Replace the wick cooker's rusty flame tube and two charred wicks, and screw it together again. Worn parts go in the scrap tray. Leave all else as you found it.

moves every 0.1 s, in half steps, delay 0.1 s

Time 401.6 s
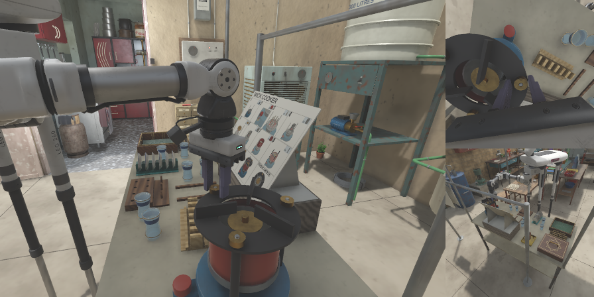C520 R499562355500600500417500556034e417508316

R500500500500378500500
R500500500500378500500
R500502500500378500500
R501502502500378500500
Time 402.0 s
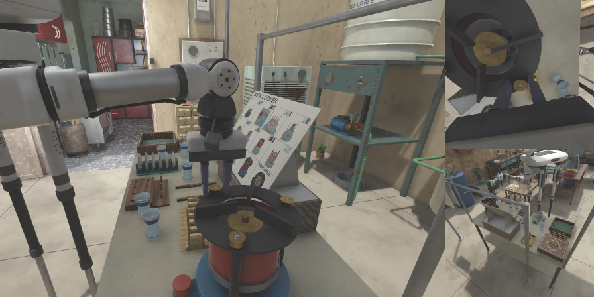C520 R498562355500600500404500471034e417511315

R501500502500378500500
R500498500498378501500
R500500500498386501466
R500500500500426500500
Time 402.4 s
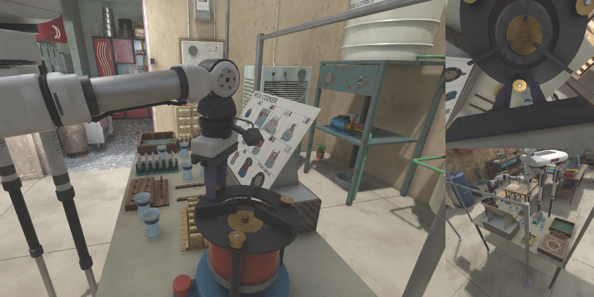C520 R498562355500600500463500407034e418513315

hold
hold
hold
hold
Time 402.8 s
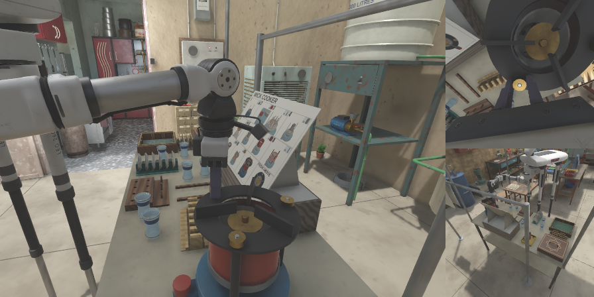C520 R498562356500600500495500400026e418514315

hold
hold
R501500497500550500500e500502500
R501500497500600500500
R499502498500622500500
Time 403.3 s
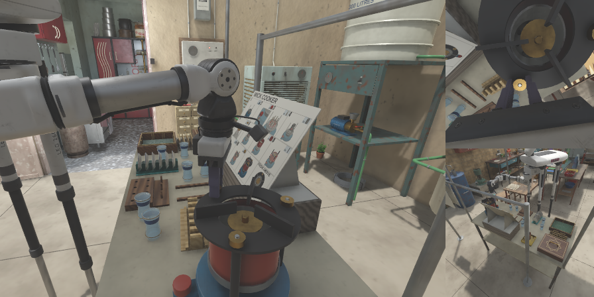C520 R498562356500600500462500408025e418514315

R499502498500624500500
R499502498500624500500
R502502499500622500500
R502502499500622500500
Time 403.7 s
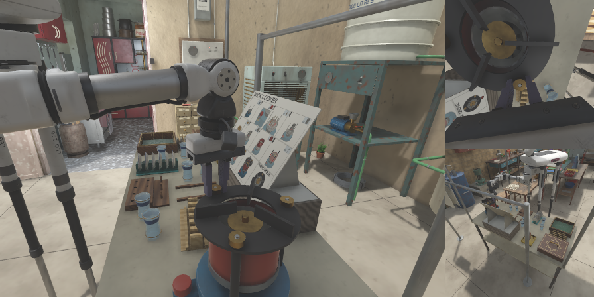C520 R498562355500600500407500462025e418512315

R502502499500622500500e497496499
R502502499500622500500
R502502499500622500500
R504502499500624500500
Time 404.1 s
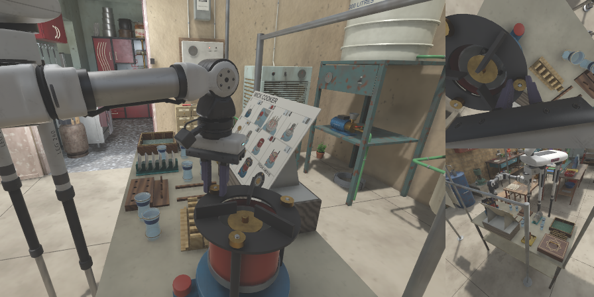C520 R498562355500600500418500558025e417509315

R504502499500624500500
R504502499499622498500
R506502498499622498500
R505502496500622500500
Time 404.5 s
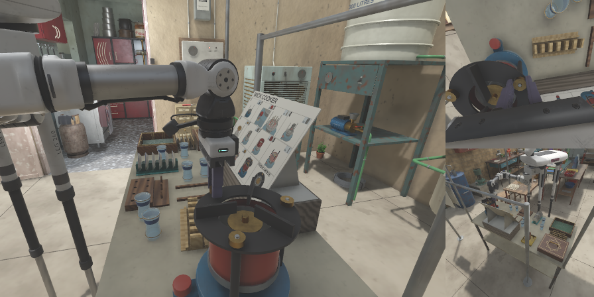C520 R498562356500600500483500599025e417506316

R503502497500622500500
R503502497500624500500
R503502497500624500500
R503502497500622500500
